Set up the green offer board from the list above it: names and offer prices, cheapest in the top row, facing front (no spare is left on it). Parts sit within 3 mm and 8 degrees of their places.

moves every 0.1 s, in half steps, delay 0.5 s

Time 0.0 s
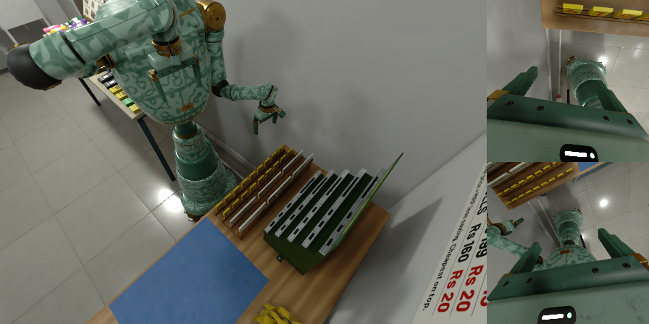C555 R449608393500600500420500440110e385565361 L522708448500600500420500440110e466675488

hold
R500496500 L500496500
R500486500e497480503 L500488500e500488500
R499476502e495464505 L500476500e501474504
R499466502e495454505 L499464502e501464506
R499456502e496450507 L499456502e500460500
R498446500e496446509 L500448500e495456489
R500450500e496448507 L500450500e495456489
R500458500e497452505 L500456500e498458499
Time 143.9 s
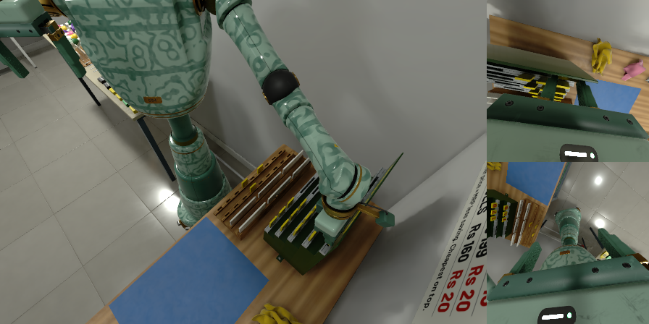C555 R403562349500600500400500503110e333513369 L553642292518597483430500428035e521590370

hold
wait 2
L500502502
L500504502
L500508500
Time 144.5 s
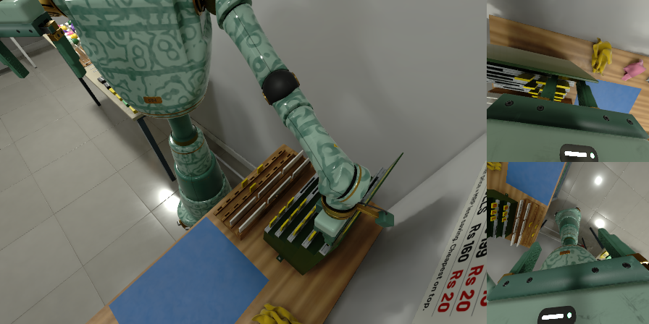C555 R403562349500600500400500503110e333513369 L553642292518597483430500428035e521590370

L500510500
L500508500
L500510502
L500514502
L502518501
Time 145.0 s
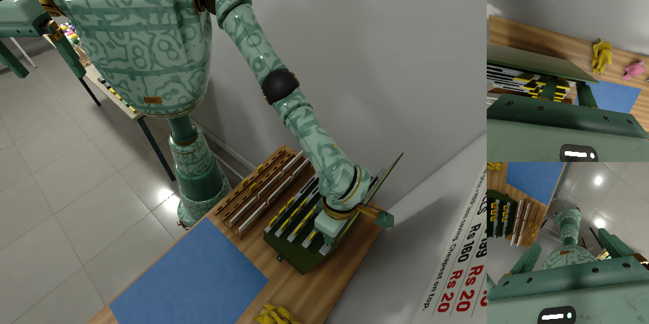C555 R403562349500600500400500503110e333513369 L553643292518597483430500428035e521590370

L502516500
hold
L500500502
hold
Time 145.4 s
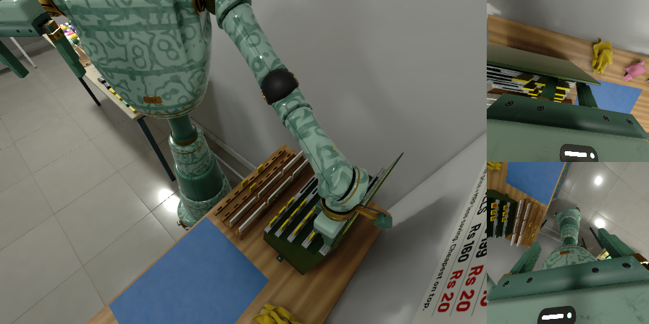C555 R402562349500600500400500503110e333513369 L553644292518597482430500428035e521589370

hold
L500500500502500500514
L500500500500500500508
hold
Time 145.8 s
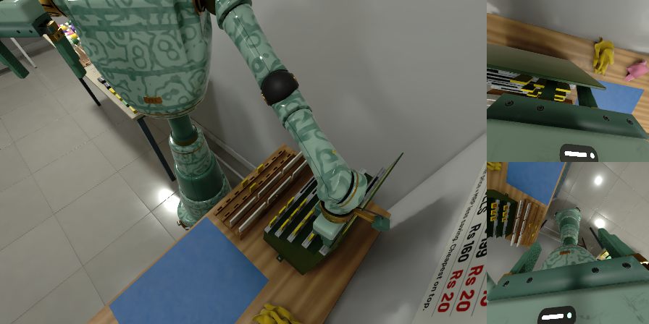C555 R403562349500600500400500503110e333513369 L553647292517597483430500428035e520590370

hold
L500498502
L499494502
L494480508
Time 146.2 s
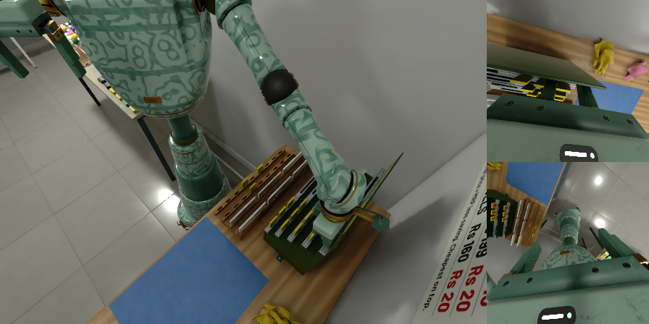C555 R403562349500600500400500503110e333513369 L553647292518597483430500428048e520590370

L487466515
L478460536
L470460556e519546553
L472476574
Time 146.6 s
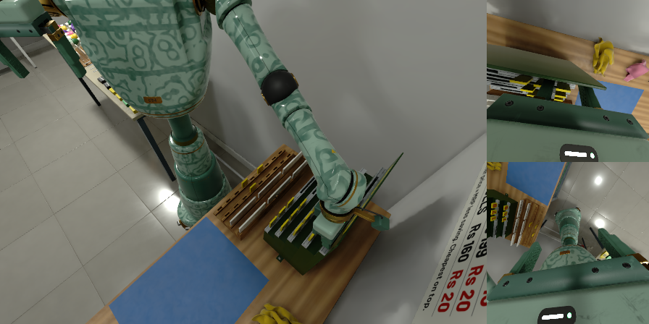C555 R403562349500600500400500503110e333513369 L553647292517597483430500428043e520590370

L479494587
L486510591504506501500
L493520592506516501500
L499528591506526501500
